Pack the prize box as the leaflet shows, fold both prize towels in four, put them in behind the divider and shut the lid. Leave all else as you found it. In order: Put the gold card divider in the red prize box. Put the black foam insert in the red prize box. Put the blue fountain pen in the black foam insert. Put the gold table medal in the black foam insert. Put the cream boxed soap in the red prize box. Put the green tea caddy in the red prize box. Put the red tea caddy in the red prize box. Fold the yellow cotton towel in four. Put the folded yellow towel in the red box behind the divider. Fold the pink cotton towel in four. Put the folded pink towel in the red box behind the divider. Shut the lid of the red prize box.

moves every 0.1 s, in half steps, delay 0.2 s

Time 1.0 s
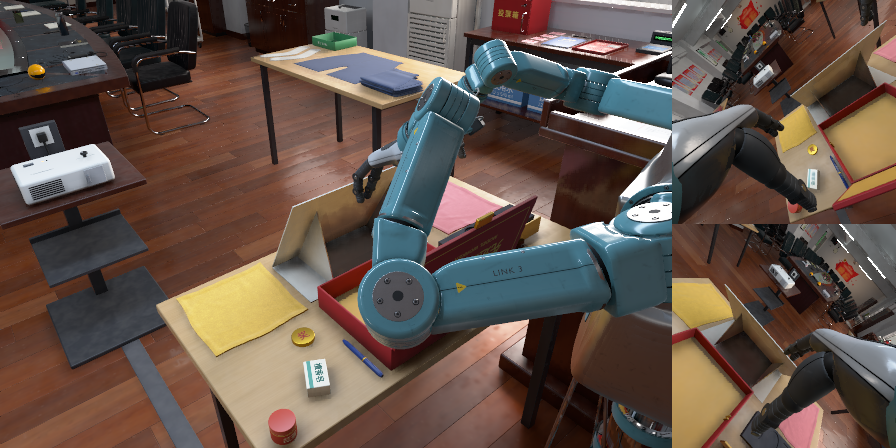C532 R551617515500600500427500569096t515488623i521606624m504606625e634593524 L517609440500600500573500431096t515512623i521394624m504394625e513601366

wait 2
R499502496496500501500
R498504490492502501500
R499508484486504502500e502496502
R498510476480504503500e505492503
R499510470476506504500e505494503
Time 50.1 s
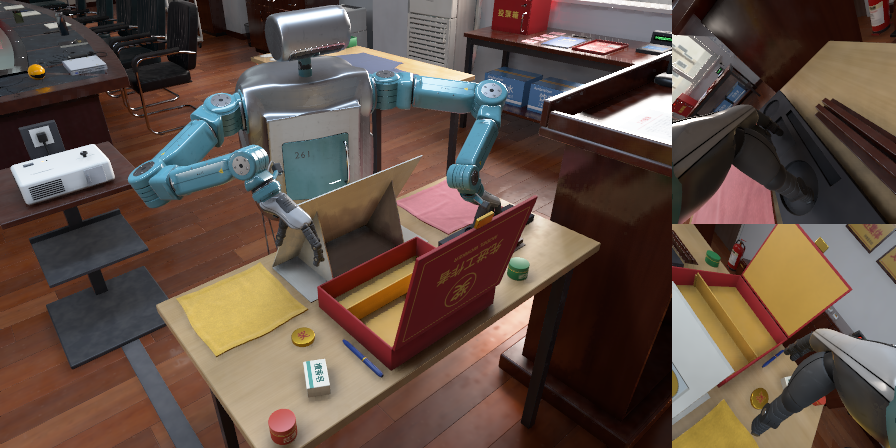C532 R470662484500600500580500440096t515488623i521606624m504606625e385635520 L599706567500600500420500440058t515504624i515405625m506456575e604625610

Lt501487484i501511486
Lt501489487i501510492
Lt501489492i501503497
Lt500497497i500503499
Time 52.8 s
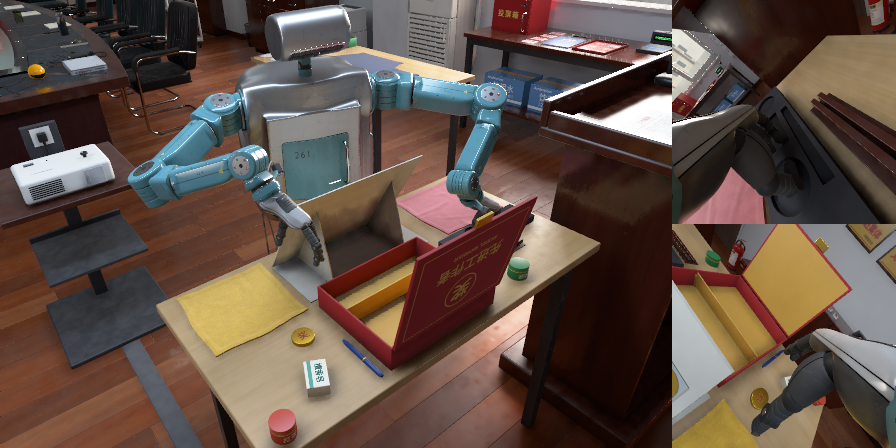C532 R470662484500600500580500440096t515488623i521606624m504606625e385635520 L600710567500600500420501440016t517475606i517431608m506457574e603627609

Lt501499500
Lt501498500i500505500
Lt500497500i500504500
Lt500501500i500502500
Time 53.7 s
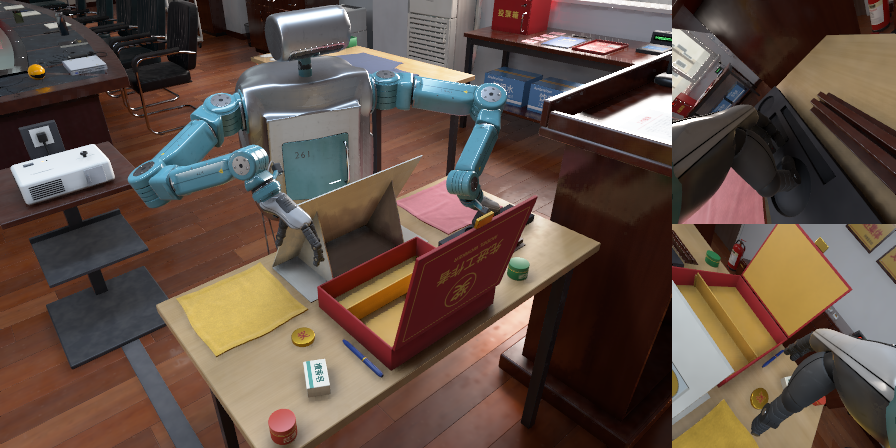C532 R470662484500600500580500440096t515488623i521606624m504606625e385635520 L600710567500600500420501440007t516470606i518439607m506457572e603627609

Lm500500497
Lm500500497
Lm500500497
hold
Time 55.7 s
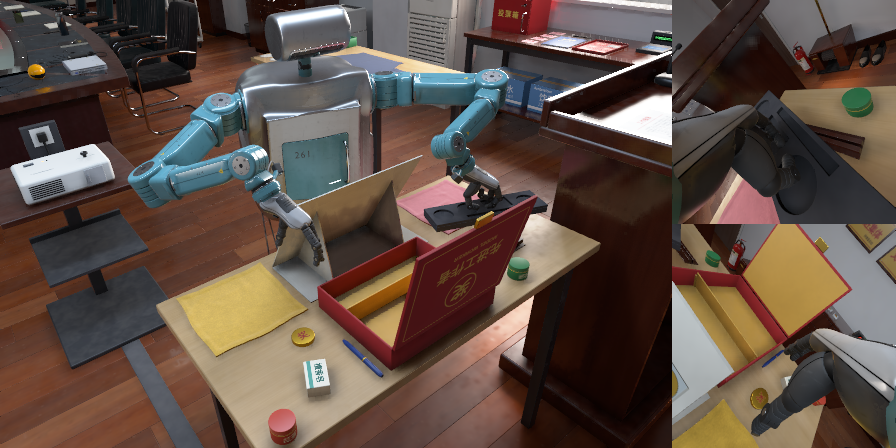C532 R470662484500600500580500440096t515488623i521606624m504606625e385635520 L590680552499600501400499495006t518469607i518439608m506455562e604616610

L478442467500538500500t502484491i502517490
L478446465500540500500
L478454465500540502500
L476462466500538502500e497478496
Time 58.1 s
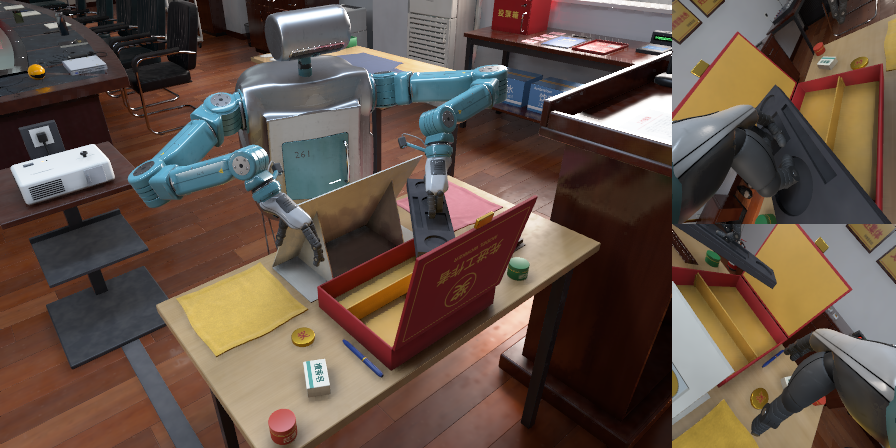C532 R470662484500600500580500440096t515488623i521606624m504606625e385635520 L548664517501600503511497599006t517468607i520440608m506455563e599610595

L458534489500540500500t505486492i501514491m500500499e487506472
L457534487500538500500t505487493
L457536487500538502500t504489494i499512493
L457536487500538502500t503487493i496514491
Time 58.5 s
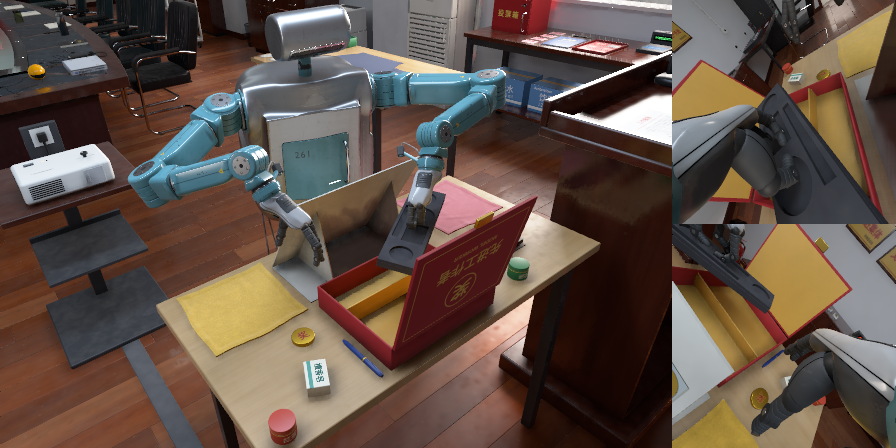C532 R470662484500600500580500440096t515488623i521606624m504606625e385635520 L539671515502600503540496592006t519468607i525440608m506455562e596612589

L457534487500540500500t504486492i497515490
L457534487500540500500t504487493i500513492
L459534489500538500500t503491495i499510494
L461534488500536500500t503489494i499512493
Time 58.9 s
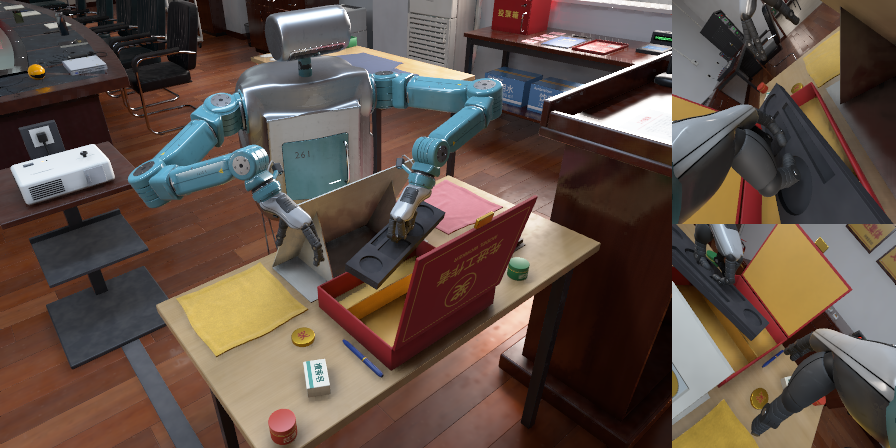C532 R470662484500600500580500440096t515488623i521606624m504606625e385635520 L530678512503600503564496577006t519468607i522440608m506455562e592616582

L468534489498530500500t503487493i499514492
L479536494500520500500t502485492i501514491
L489532498500510500500t502484491i499517489
Lt502483490i496518487m500500501
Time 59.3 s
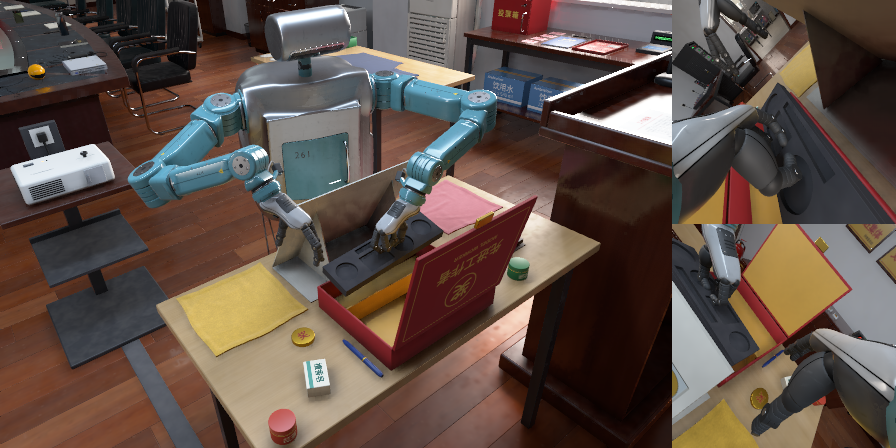C532 R470662484500600500580500440096t515488623i521606624m504606625e385635520 L523686510503600502579496561006t520469607i526440609m506455562e587622576

L500504500t503484491i497517488
L500500500t503486492i500514491
Lt502490494i501509495m500500499
Lt500493495i500507496
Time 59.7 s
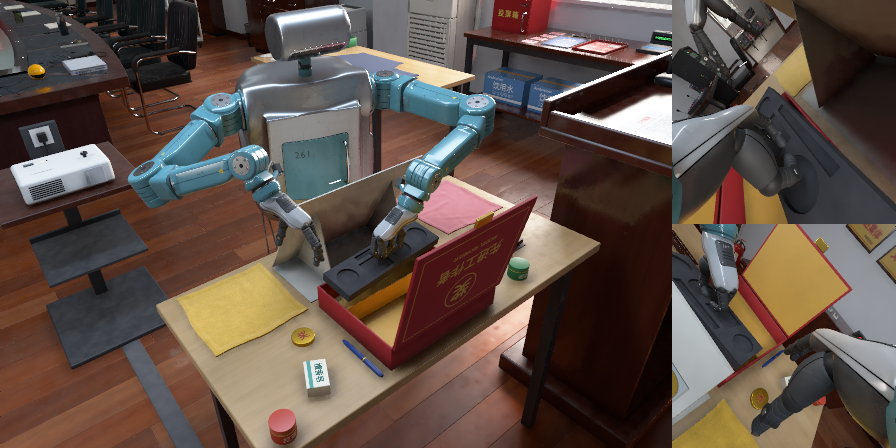C532 R470662484500600500580500440096t515488623i521606624m504606625e385635520 L523688510503600502580496560006t521469608i519440608m506455563e587623575

hold
Li501507496
L500498500497502496500
L500498498495506493500e497488494
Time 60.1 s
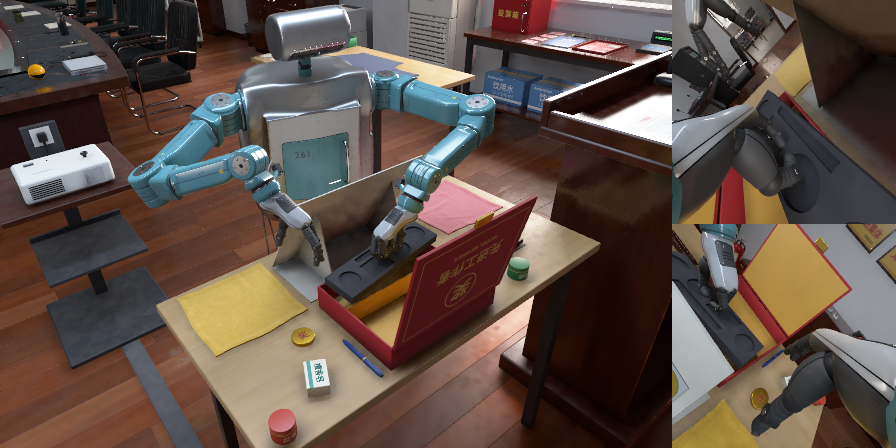C532 R470662484500600500580500440096t515488623i521606624m504606625e385635520 L523688510503600502580496560006t521468607i518440608m506455562e587623575

L500498498494508491500
L499498496494508491500
L500498498492508491500
L500498498492508491500
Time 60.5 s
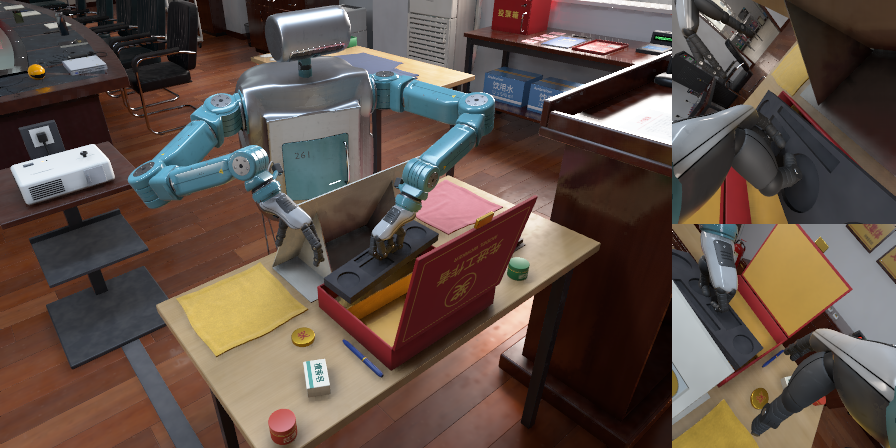C532 R470662484500600500580500440096t515488623i521606624m504606625e385635519 L523688509509600498582494556006t521468607i518440608m506455562e586621574

L500498498494508491500
L499500496494508491500
L500500498495506495500
hold
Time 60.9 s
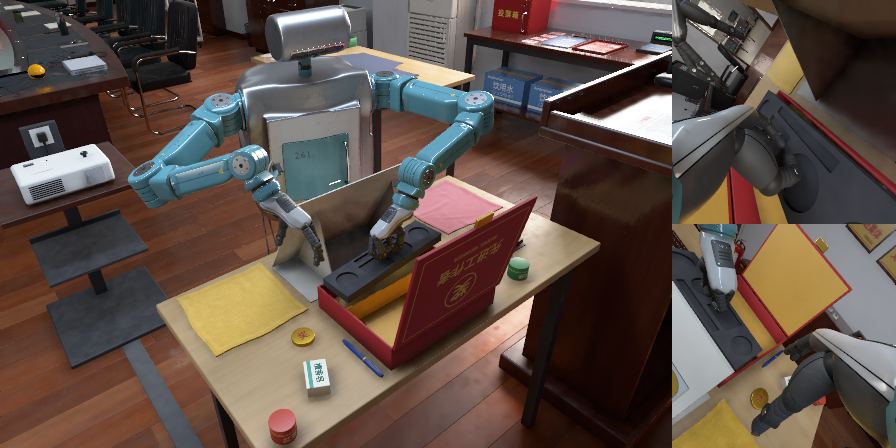C532 R470662484500600500580500440096t515488623i521606624m504606625e385635519 L523688508515599492585491552006t521468607i518440608m506455562e585620573

hold
hold
L500500500500502502500t499494497m500500501
L502498502499504508500
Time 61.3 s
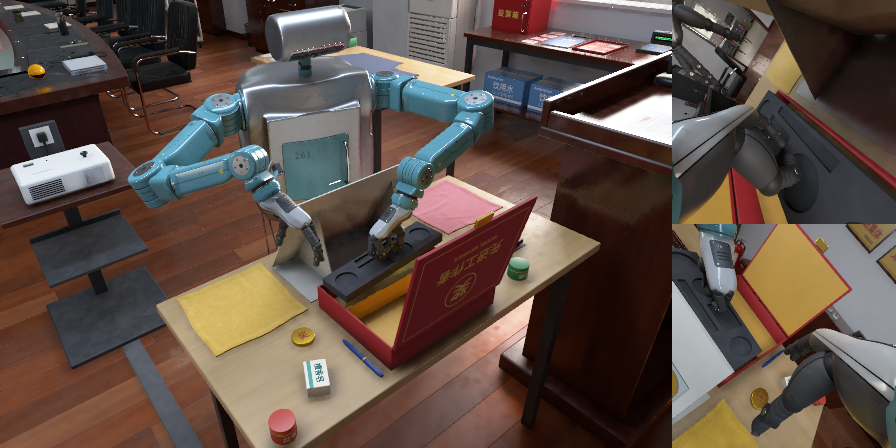C532 R470662484500600500580500440096t515488623i521606624m504606625e385635519 L523688508516598491586491551006t521468607i518440608m506455562e585620573

L504500501498506511500
L504504499497504507500
L502510500
L500512500
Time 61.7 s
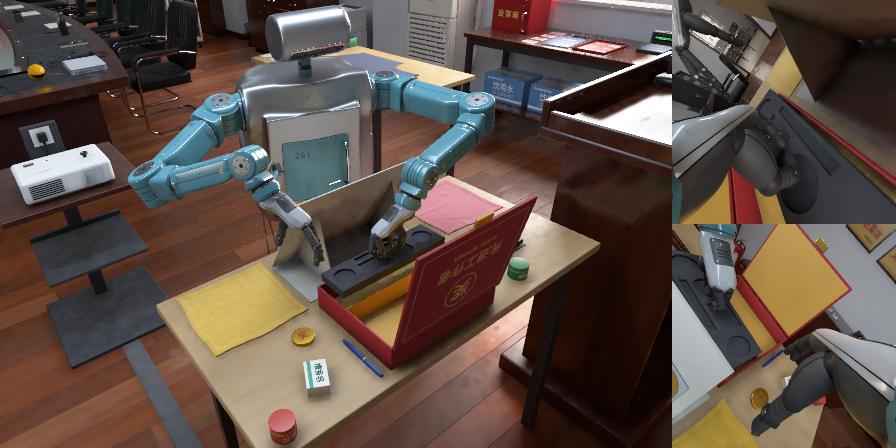C532 R470662484500600500580500440096t515488623i521606624m504606625e385635519 L524688508511599489588496548006t520469607i518440608m506455563e587622575

L500512500
L500512500
L498512500
L498512500
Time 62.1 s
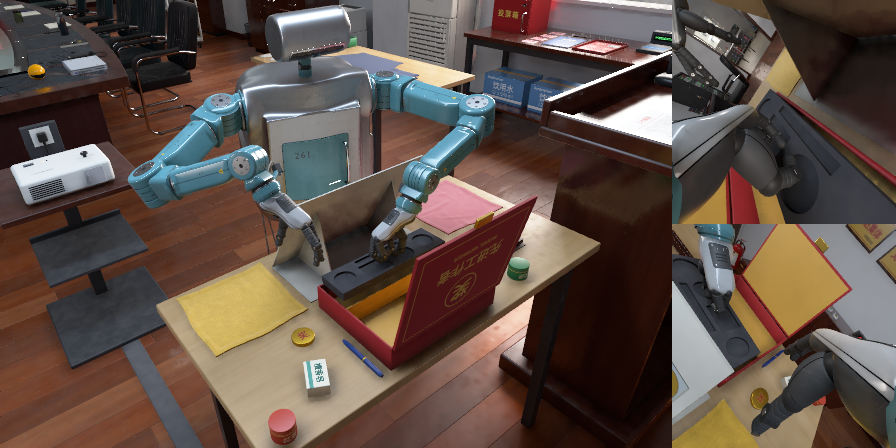C532 R470662484500600500580500440096t515488623i521606624m504606625e385635519 L524690508510599489588496548006t520469607i518440608m506455563e587624575

L498510498
L498510498t499493496
L496508499
L496508499
